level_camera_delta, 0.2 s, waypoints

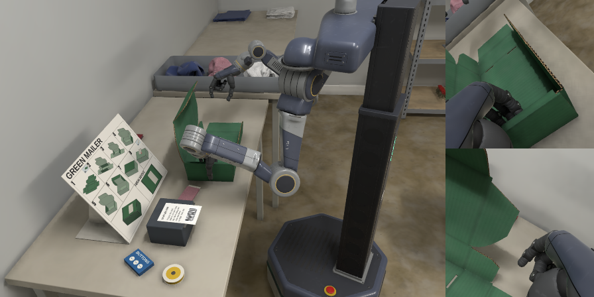R -61 650 1352, -23 95 -23, -97 -21 11, 34, tips 15 13 125, 15 80 125, 6 44 74, -10 40 66, -22 39 59. L -98 769 1006, 0 100 0, -16 0 -99, 42, tips 15 -18 125, 20 -76 126, 4 -75 125, -13 -75 122, -27 -78 109. Base. Camera 812, -4 56 83, 100 8 0

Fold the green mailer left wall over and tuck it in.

R500500500500500500499t500500500m500500499r500500500l500500500 L501470500500499500499t500500500i500500500m500500500r500500500l500500500 B500500500
